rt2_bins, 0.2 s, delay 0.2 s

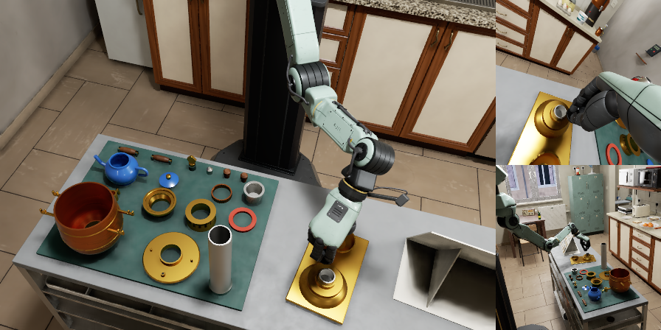R 703 345 140, 0 0 -100, 93 -37 0, 1, tips 20 45 148, 31 63 150, 8 66 150, -13 51 68. Base. Camera 1274 298 1093, -61 -18 -77, -33 94 4

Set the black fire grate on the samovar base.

0 132 131 117 129 127 121 255 128 128 128 128 128 128 128 128 128 128 128 128 128 128 128
